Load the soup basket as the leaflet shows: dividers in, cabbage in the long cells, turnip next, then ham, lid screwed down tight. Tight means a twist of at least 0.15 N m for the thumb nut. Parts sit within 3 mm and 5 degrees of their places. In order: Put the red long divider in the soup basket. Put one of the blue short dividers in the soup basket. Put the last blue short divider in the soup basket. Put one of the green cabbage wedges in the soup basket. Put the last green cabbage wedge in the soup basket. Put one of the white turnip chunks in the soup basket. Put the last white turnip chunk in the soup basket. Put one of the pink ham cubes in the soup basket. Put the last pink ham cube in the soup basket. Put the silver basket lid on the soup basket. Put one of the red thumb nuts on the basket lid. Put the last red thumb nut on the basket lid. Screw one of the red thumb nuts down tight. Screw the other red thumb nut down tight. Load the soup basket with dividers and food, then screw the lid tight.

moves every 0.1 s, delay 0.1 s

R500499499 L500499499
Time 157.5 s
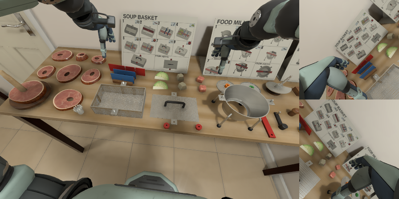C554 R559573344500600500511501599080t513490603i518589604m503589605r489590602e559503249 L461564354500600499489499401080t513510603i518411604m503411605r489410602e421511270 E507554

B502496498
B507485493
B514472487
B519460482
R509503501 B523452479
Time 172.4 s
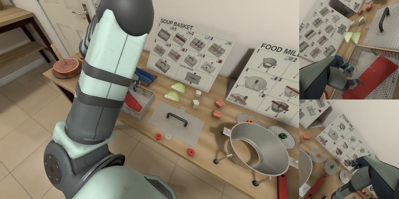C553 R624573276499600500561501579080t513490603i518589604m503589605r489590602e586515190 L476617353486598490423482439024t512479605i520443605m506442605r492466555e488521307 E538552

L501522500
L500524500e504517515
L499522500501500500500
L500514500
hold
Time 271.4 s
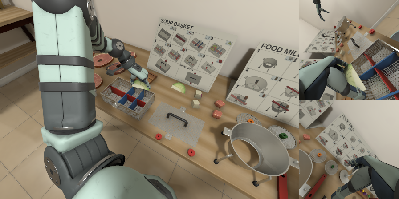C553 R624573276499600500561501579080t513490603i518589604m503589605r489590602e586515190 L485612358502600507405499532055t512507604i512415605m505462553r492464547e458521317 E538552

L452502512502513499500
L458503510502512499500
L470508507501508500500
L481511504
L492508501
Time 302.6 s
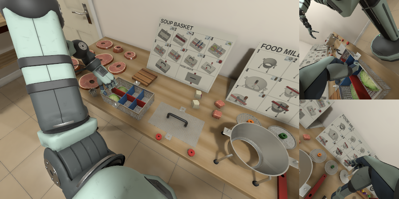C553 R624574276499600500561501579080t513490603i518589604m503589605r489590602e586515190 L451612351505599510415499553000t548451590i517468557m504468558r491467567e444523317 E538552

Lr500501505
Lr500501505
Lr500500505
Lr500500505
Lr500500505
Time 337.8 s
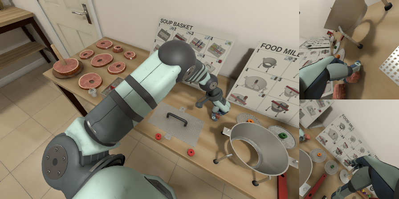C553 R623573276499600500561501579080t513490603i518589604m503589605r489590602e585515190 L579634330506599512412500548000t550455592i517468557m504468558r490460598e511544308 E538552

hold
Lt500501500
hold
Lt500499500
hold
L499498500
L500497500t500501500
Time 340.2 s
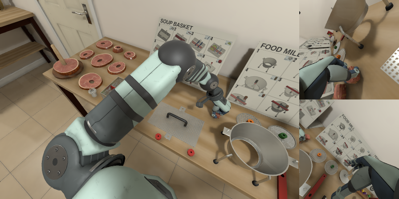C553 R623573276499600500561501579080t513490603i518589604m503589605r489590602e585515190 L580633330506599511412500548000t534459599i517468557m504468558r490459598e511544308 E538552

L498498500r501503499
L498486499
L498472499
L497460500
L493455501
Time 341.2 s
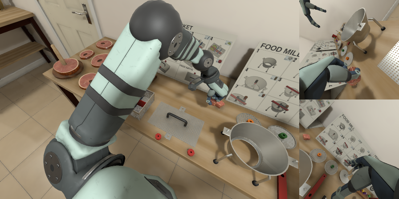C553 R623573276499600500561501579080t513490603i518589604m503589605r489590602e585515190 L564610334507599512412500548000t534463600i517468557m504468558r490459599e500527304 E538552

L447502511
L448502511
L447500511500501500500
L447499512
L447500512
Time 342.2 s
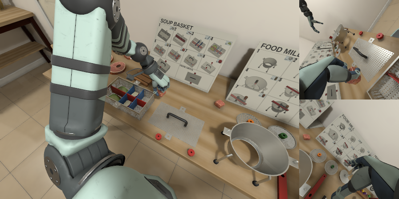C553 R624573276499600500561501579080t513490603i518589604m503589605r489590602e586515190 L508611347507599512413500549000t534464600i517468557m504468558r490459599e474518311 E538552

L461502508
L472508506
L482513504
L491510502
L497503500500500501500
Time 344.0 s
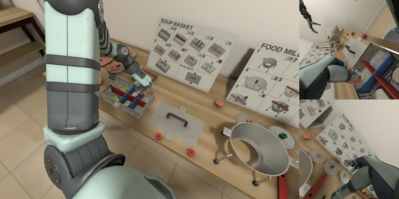C553 R624573276499600500561501579080t513490603i518589604m503589605r489590602e586515190 L492615350506599511413499550000t534464600i517468557m504468558r490459599e465520316 E538552

L541499506
L545498508
L547498509
L545499509
L540506508
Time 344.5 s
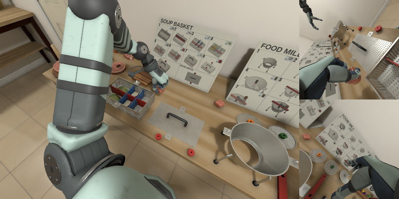C553 R624573276499600500561501579080t513490603i518589604m503589605r489590602e586515190 L514615354506599511413499550000t534464600i517468557m504468558r490459599e473524318 E538552

L533516506
L520527502
L508533500
L501528499
L499519499
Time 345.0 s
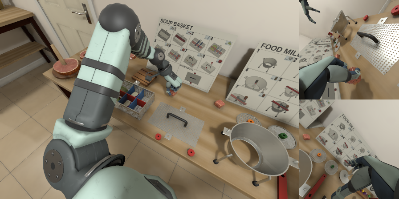C553 R623573276499600500561501579080t513490603i518589604m503589605r489590602e586515190 L528625357506599511413499550000t534464600i517468557m504468558r490459599e481534323 E538552

L498513499
L499511499
L499506499
hold
hold
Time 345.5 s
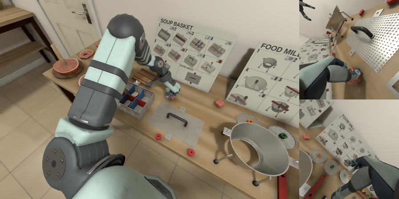C553 R623573276499600500561501579080t513490603i518589604m503589605r489590602e586515190 L528633357506599512413499550000t534464600i517468557m504468558r490459599e483538326 E538552

Lt501497499r500500499
hold
Lt501497499
Lt501499499
hold
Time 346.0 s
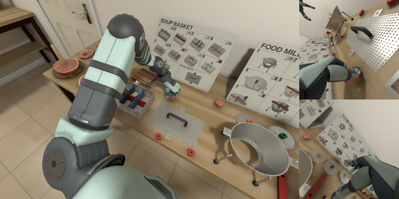C553 R623573276499600500561501579080t513490603i518589604m503589605r489590602e586515190 L528633357506599511413499550000t537462599i517468557m504468558r490459598e483538326 E538552

Lt501501500
hold
Lt501500500r500499500
Lt501497499r500501500
hold
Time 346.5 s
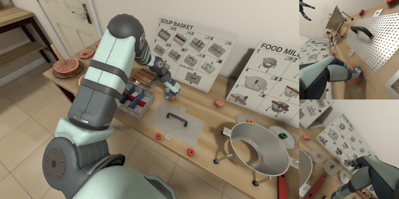C553 R623573276499600500561501579080t513490603i518589604m503589605r489590602e586515190 L528633357506599511413499550000t538462599i517468557m504468558r490459598e483538326 E538552

Lt501497499r500501499
hold
Lt509499496
L500494500t509499496
L500488501t508499497
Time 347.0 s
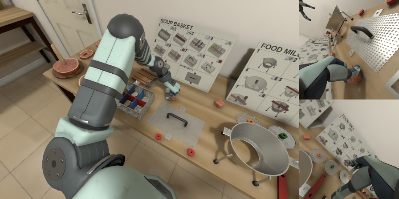C553 R623573276499600500561501579080t513490603i518589604m503589605r489590602e586515190 L528633357506599512413499550000t542458597i517468557m504468558r490460597e483538326 E538552

L500479500t505499498
L500472500
L500471499
L499475499
L499485499
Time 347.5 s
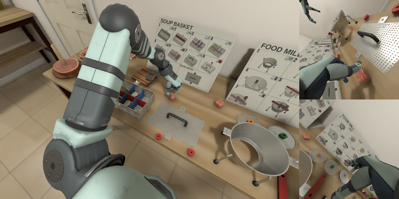C553 R623573276499600500561501579080t513490603i518589604m503589605r489590602e586515190 L529622358506599512413499550000t551457593i517468557m504468558r490460597e481532322 E538552

hold
hold
hold
hold
Lt499506503i500503511
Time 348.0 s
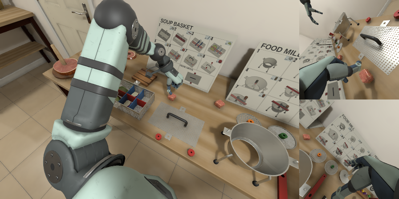C553 R624573276499600500561501579080t513490603i518589604m503589605r489590602e586515190 L529618357506599512413499550000t551457593i517468557m504468558r490460597e480530321 E538552

Lt490522510i500494534m501499501r501505494
Lt480538512i499465546m501497503r502511479
Lt470544507i497446533r501508466
Lt473533501i496453511m500497503r500499469
Li497474498m500498502r500496481
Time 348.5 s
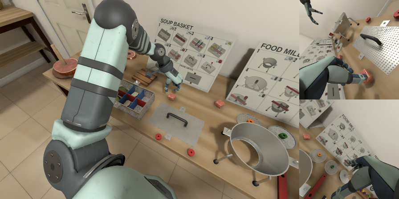C553 R623573276499600500561501579080t513490603i518589604m503589605r489590602e586515190 L529618357506599512413499550028t532492606i516438606m505466560r492471574e480530321 E538552

Lt490507498i498489497m500498501
hold
hold
L498484499
L495469498
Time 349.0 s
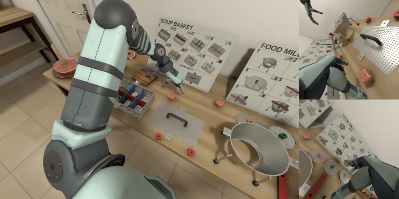C553 R623573276499600500561501579080t513490603i518589604m503589605r489590602e586515190 L529618357506599512413499550060t513510603i513411604m505463562r492467556e480530321 E538552

L484468495500499503500
L473476492500497507500
L463485490500496510500
L456493489500496512500
L452497490499496512500
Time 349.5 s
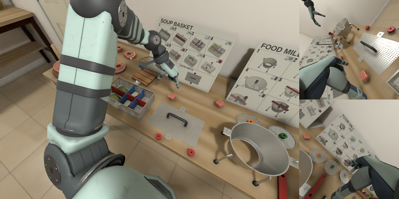C553 R623573276499600500561501579080t513490603i518589604m503589605r489590602e586515190 L518606355497599512412492547060t512510603i513411604m505463562r492467556e476520313 E538552

L451498490499496512500
L451498490500495513500
L451498490500495513500
L453498489500496513500
L453499488500496513500
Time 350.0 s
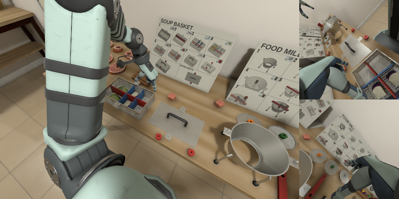C553 R624573276499600500561501579080t513490603i518589604m503589605r489590602e586515190 L491605350474596510412472539060t512510603i513411604m505463562r492467556e476513303 E538552

L453500489500496512500
L453500489499495512500
L456499490499495513500
L461501491500496513500
L472509493500497508500
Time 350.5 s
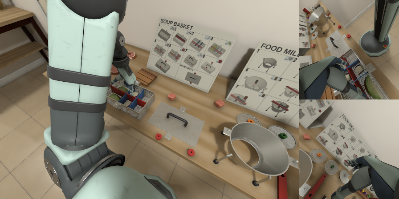C553 R624573276499600500561501579080t513490603i518589604m503589605r489590602e586515190 L466604344452588506418453533060t512510603i513411604m505463562r492467556e481512298 E538552

L483517495500499503500
L491513498
L497505499
hold
hold
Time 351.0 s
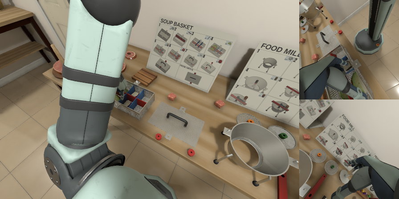C553 R624573276499600500561501579080t513490603i518589604m503589605r489590602e586515190 L457609342446584505421447531060t512510603i513411604m505463562r492467556e483514300 E538552

hold
hold
hold
hold
L499508498
L499516497
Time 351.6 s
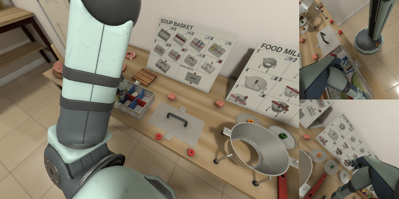C553 R624573276499600500561501579080t513490603i518589604m503589605r489590602e586515190 L458609342446584505421447531060t512510603i513411604m505463562r492467556e483514301 E538552

L499520497
L499519498
L499515498
L500511499
L500508499
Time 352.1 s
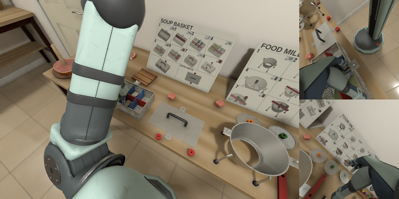C553 R624573276499600500561501579080t513490603i518589604m503589605r489590602e586515190 L457619341446584505421447531060t512510603i513411604m505463562r492467556e485518306 E538552

L499507499
L499504499
hold
L499500500
hold
hold
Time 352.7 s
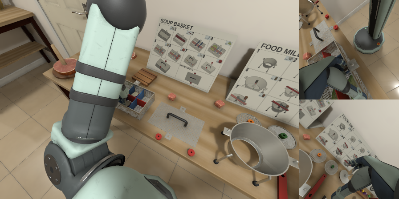C553 R624573276499600500561501579080t513490603i518589604m503589605r489590602e586515190 L457622341446584505421447531060t512510603i513411604m505463562r492467556e485519308 E538552

hold
hold
L499499501
L499499502
hold
L499500500
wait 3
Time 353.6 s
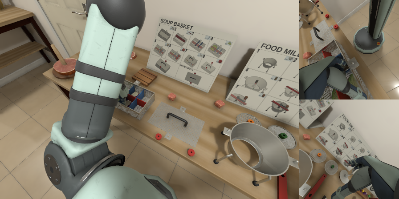C553 R624573276499600500561501579080t513490603i518589604m503589605r489590602e586515190 L457622342446584505421447531060t512510603i513411604m505463562r492467556e485520308 E538552

hold
L499499500
L499499501
L499500501
L499500501
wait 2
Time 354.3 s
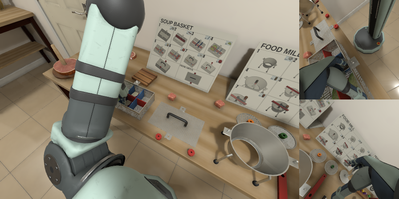C553 R624573276499600500561501579080t513490603i518589604m503589605r489590602e586515190 L457622343446584505421447531060t512510603i513411604m505463562r492467556e484520309 E538552

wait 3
L499496498
L499492497
L499482497
L500473498
L503469499
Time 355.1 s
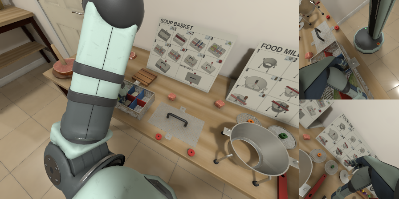C553 R624573276499600500561501579080t513490603i518589604m503589605r489590602e586515190 L457618342446584505421447531060t512510603i513411604m505463562r492467556e484518306 E538552

L509470501500501499500
L522480505500503495500
L534491509499505490500
L541498511499506488500
L544500511499506487500
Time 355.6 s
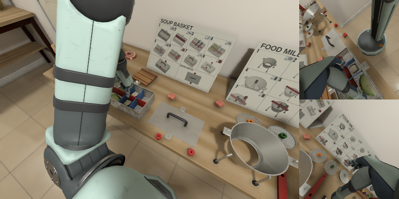C553 R624573276499600500561501579080t513490603i518589604m503589605r489590602e586515191 L466606345452588507419453534060t512510603i513411604m505463562r492467556e481512300 E538552

L544500510500506488500
L543499510500505488500
L545498510500505488500
L546498510500506487500
L546499510500506487500
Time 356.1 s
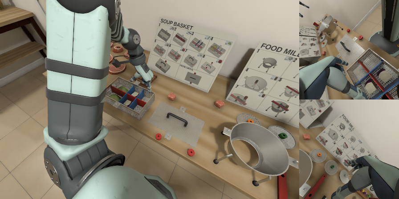C553 R624573276499600500561501579080t513490603i518589604m503589605r489590602e586515190 L491606350473596510414472543060t512510603i513411604m505463562r492467556e476514305 E538552

L545499510500506488500
L545499510500506488500
L544501510500506488500
L539506509500506488500
L533513507500505489500
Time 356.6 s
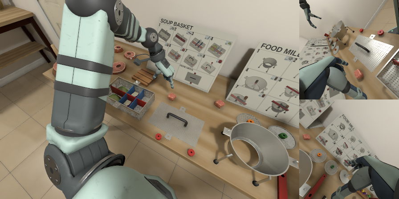C553 R624573276499600500561501579080t513490603i518589604m503589605r489590602e586515190 L517606356496599511416491553060t512510603i513411604m505463562r492467556e474522315 E538552

L522526504500503493500
L512536500500501497500
L505537498
L501531498
L499518499
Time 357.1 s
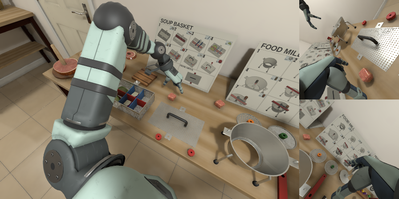C553 R623573276499600500561501579080t513490603i518589604m503589605r489590602e586515190 L528620358507599511418500558060t512510603i513411604m505463562r492467556e479533324 E538552

hold
hold
hold
hold
Lt501500500
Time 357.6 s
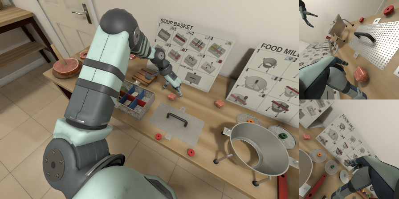C553 R623573276499600500561501579080t513490603i518589604m503589605r489590602e586515190 L528625358507599511418500557060t512510603i513411604m505463562r492467556e480536325 E538552

Lt515491502i501494498m500500505r500500501
Lt539469498i504487494m499491527r500501513
Lt549444483i507477485m498455542r497479540
Lt532428467i508478484m499418523r494436539
Lt498432462m500420494r494418513
Lr497434485
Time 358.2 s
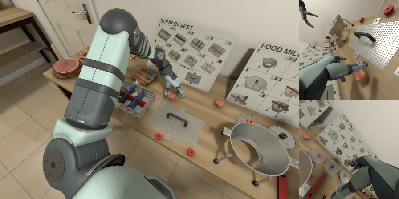C553 R623573276499600500561501579080t513490603i518589604m503589605r489590602e586515190 L528625358507599511418500557041t566458589i519389591m503419607r489445597e480535325 E538552

Lt482480489i501496496m500491493r500476488
Lt493496499i500515509m500507505r500494496
Lt498507508i497557513m500543517r501522513
Lt495518516i496579485m500579497r504565507
Lt485525518i496560458m501576462r506582473
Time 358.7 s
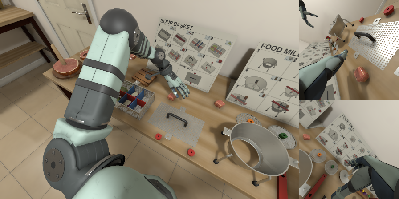C553 R623573276499600500561501579080t513490603i518589604m503589605r489590602e586515190 L528625358507599511418500557006t549417567i521405598m504391600r486389592e480535325 E538552

Lt482522514m502544452r504557452
Lt486513506r502519458
Lt494504500i500500495
Lt498503500i500500496m500500494r500499493
Lt508503503i500503501m500502500r500501506
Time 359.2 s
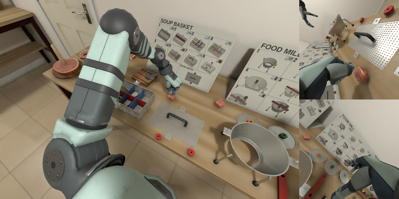C553 R623573276499600500561501579080t513490603i518589604m503589605r489590602e586515190 L528625358507599511418500557000t530443585i517465556m505467558r492469552e480535325 E538552

Lt517507505m500502501r500499509
Lt512506505r500499509
Lt509505502r500498509
Lt506503501r500498509
Lr500498508
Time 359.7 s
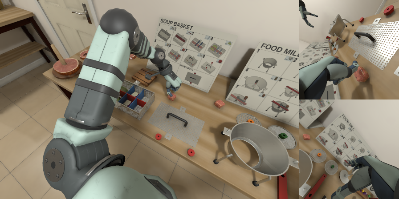C553 R623573276499600500561501579080t513490603i518589604m503589605r489590602e586515190 L528625358507599511418500557000t544450590i517468557m505469558r492469562e480535325 E538552

Lr500499506
Lr500500505
Lr500501505
Lr500501505
Lr500500505
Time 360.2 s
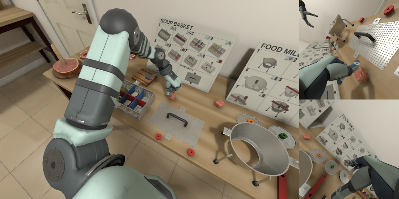C553 R623573276499600500561501579080t513490603i518589604m503589605r489590602e586515190 L528625358507599511418500557000t549452591i517468557m505469558r492467573e480535325 E538552

Lr500500505
Lr500499505
Lr500499505
Lr500499505
Lr500499505
Lr499499505
Lr499499505
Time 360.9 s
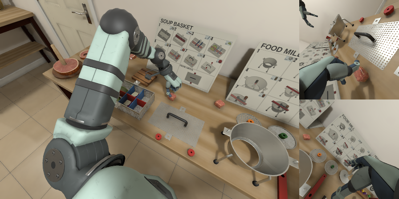C553 R623573276499600500561501579080t513490603i518589604m503589605r489590602e586515190 L528625358507599511418500557000t549452591i517468557m505469558r492466585e480535325 E538552

Lr500498505
Lr500498505
Lr500497505
Lr500497504
Lr499497504
